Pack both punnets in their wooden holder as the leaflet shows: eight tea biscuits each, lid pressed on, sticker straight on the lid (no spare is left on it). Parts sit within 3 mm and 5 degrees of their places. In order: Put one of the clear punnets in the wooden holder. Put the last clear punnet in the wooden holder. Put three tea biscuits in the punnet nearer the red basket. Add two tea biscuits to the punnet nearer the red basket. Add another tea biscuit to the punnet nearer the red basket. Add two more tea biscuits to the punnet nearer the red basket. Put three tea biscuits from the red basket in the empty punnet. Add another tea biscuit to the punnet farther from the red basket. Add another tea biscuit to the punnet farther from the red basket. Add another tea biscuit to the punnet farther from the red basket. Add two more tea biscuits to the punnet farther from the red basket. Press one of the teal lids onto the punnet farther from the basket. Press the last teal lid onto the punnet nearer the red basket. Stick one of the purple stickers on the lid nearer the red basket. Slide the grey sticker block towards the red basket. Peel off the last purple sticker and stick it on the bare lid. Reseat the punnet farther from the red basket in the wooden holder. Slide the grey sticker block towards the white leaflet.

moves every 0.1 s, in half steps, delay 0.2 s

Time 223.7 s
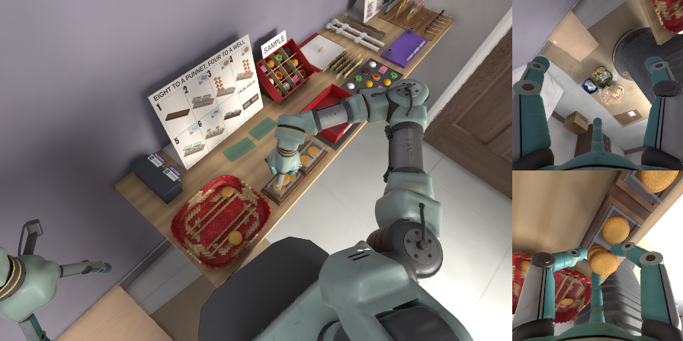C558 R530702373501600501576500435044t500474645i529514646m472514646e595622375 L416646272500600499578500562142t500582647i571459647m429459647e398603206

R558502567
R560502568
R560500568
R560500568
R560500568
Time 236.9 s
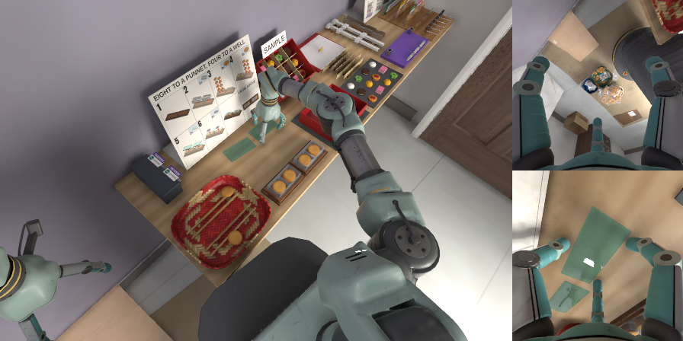C558 R519716433500600500573500432084t500451647i542525646m456526647e558637378 L416646272500600499578500562142t500582647i571459647m429459647e399604206

Rt500499500i501500500m504497500
Rt500499500m504497500
hold
Rt500503500i497498500m503498500
Rt500509499i489494499m509495499
Rt500514498i483490497m516491497
Rt500515498i483490496m517490496
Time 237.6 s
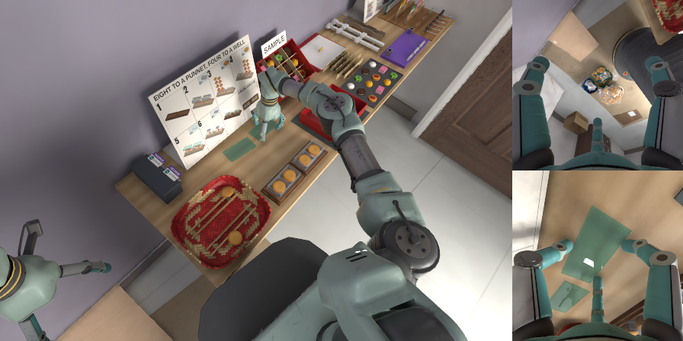C558 R519716433500600500573500432079t500451647i540523647m460524647e558637378 L416646272500600499578500562142t500582647i571459647m429459647e399604206

Rt500518497i486489496m516488496
Rt500515498i492490498m508490498
R503498497t500512499i494493499m505493499
R501496496t500510499i497495500m502495500
R503492497t500508499i499496500m500496500
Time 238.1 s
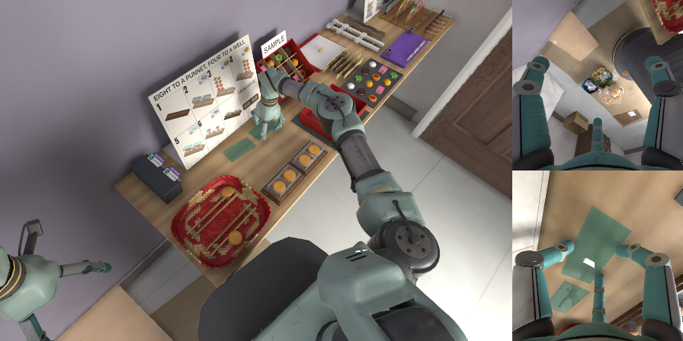C558 R519716433500600501573500432066t500453647i531522646m469522646e558637378 L416646272500600499578500562142t500582647i571459647m429459647e399604206

R503490497t500507499i501496500m499497500
R504486495t500506500i502497500m498497500
R502486494t500505500m498497500
R504480493
R504476493t500507499i499496499m501496499
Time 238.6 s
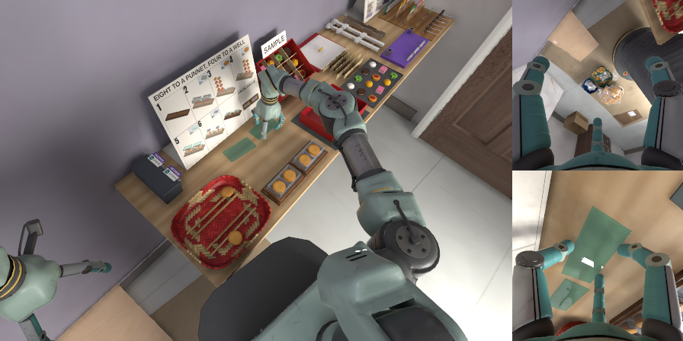C558 R519714433500600500573500432069t500453647i533523646m467523646e559636378 L416646272500600499578500562142t500582647i571459647m429459647e399604206

R506476494t500509499i497495499m503495499
R506478494i496494499m504495499
R506484494m503495499
R504488495i498495499
Rt500508499m501496500
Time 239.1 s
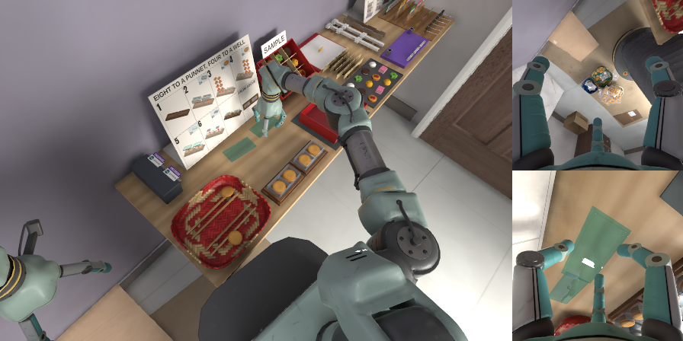C558 R520709432500600501573500432068t500453647i532522646m467523646e562632379 L416646272500600499578500562142t500582647i571459647m429459647e399604206

Rt500507499i499496500m500496500
Ri500496500
hold
hold
R506494494
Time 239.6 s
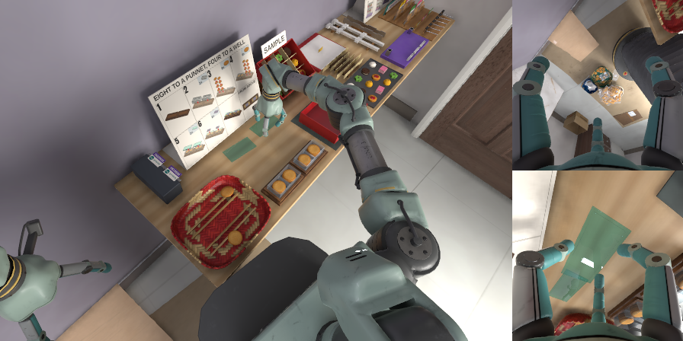C558 R520708432500600500573500432069t500453647i533522646m467523646e563631379 L416646272500600499578500562142t500582647i571459647m429459647e399604206

R512488487
R524476478
R533464469
R547456458
R558454449500498500500
R570464440
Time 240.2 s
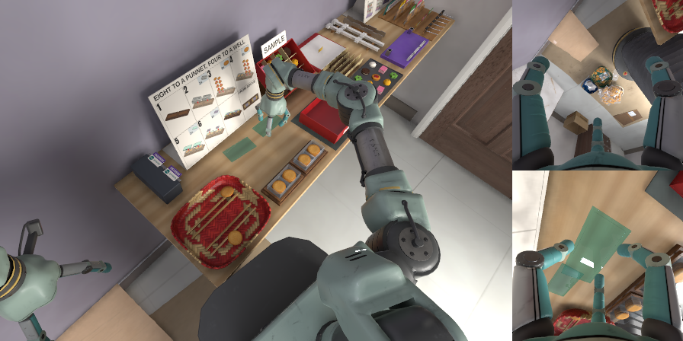C558 R524703428500600501573500432069t500453647i533522646m467523646e572626379 L416646272500600499578500562142t500582647i571459647m429459647e399604206

R575476436
R578486433498498499500
R578494433498496499500
R578498433
R579502431
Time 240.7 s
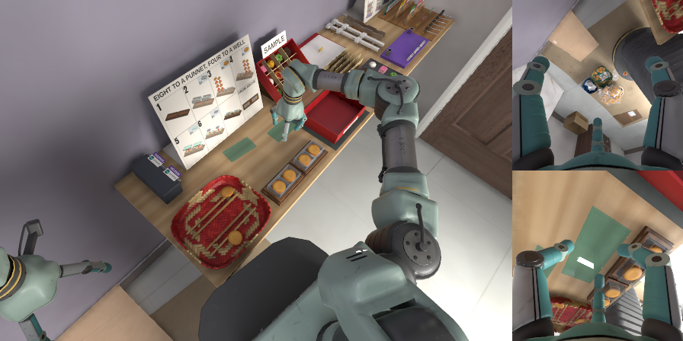C558 R538698416500600501574500433069t500453647i533522646m467523646e593621376 L416646272500600499578500562142t500582647i571459647m429459647e399604206

R579504431499498502500
R578508435
R570518440
R558528449
R542528461
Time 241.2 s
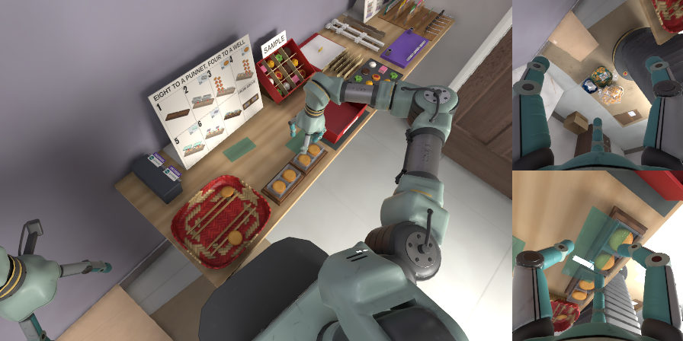C558 R553699403500600501575501434069t500453647i533522646m467523646e612622368 L416646272500600499578500562142t500582647i571459647m429459647e399604206

R529524474
R516516484
hold
hold
hold
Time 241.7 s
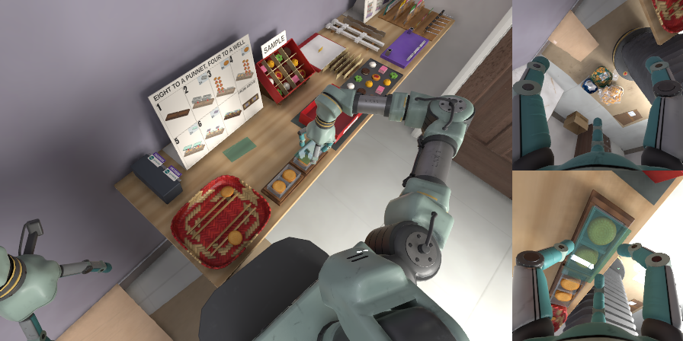C558 R559703398500600501575501434069t500453647i533522646m467523646e618625365 L416646272500600499578500562142t500582647i571459647m429459647e399604206

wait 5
R502504501499500497500
R501506503499498496500
R502510501
R502510501499500496500
R503510499
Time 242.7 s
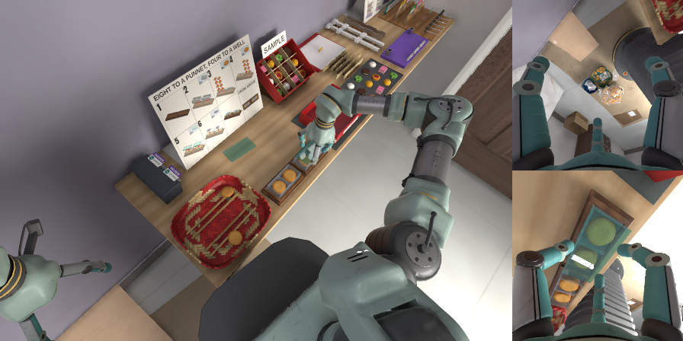C558 R559703398501600500576499435069t500453647i533522646m467523646e618625366 L416646272500600499578500562142t500582647i571459647m429459647e399604206

R502508501
R501508498
R501508498
R501510498
R501510498
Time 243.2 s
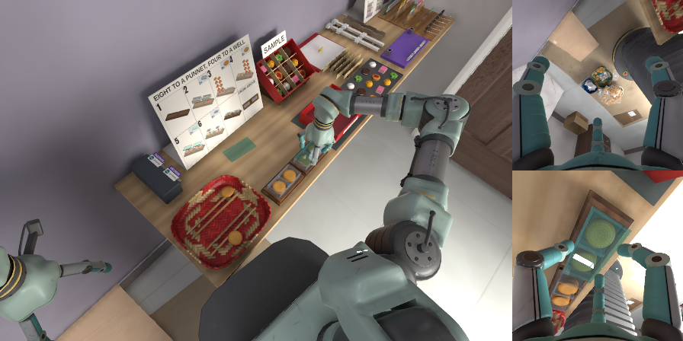C558 R559705399503600500575498434069t500453647i533522646m467523646e616625366 L416646272500600499578500562142t500582647i571459647m429459647e399604206

hold
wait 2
Rt500510499i495494499m504494499
R503504499t500515498i489490497m511490497
R503506499t500518497i486488496m513489496
R503508499t500517497i488489496e492494504
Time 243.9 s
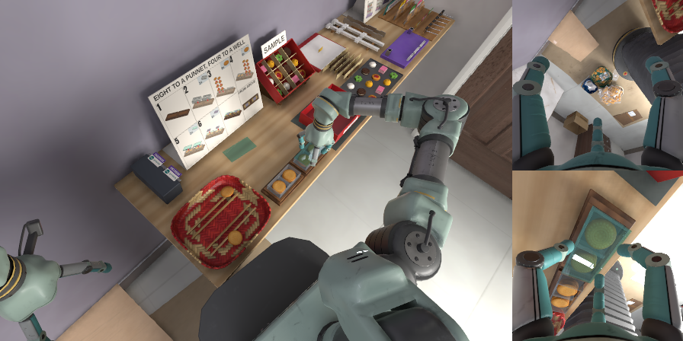C558 R559706399503600500576498434068t500453647i532522646m467523646e616625366 L416646272500600499578500562142t500582647i571459647m429459647e399604206

Rt500515497i492491497m508491497
R502508501t500511498i498494499m502494499
R503510499t500505500i505498501m495498501
Ri504497501m496497501
Rt500508499i499494500m500495500
